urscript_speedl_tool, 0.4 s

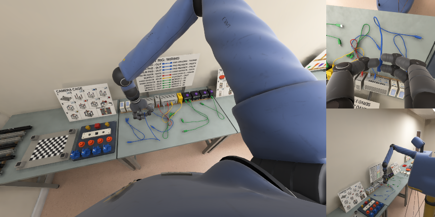R -133 658 440, 16 99 3, -95 16 -28, 1, tips 0 -14 158, 15 9 160, -15 11 160. Base. Head -12 52. Camera 878, 0 79 61, 100 0 0

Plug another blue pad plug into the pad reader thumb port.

speedl(in_tool([-0.105, 0.015, 0.117, 0.06, 0.06, -0.02]), a=5)
rq_move(255)
set_thumb([0.000, 0.000, 0.000])
set_index([0.000, 0.000, 0.000])
set_middle([0.000, 0.000, 0.000])
set_base([0.000, 0.000, 0.000])
set_head([0.00, 0.00])
